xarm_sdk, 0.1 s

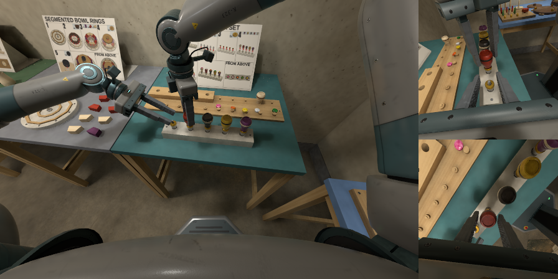R 507 76 101, 0 0 -100, -93 -36 0, 50. L 517 151 92, -12 -84 -53, -99 14 0, 42. Base. Camera 129 2 469, 59 0 -80, 0 -100 0
right.set_servo_cartesian([506.6, 75.8, 101.3, 180.0, 0.3, -68.7])
right.set_gripper_position(329)
left.set_servo_cartesian([517.0, 150.9, 91.5, 179.9, -58.1, -97.8])
left.set_gripper_position(279)
base.move(0.0, 0.0, 0.0)

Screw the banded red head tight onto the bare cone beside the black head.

right.set_servo_cartesian([506.8, 75.8, 103.2, 180.1, 0.2, -71.5])
right.set_gripper_position(333)
left.set_servo_cartesian([517.1, 150.7, 91.7, 179.9, -58.1, -97.8])
base.move(-0.1, 0.0, 0.0)
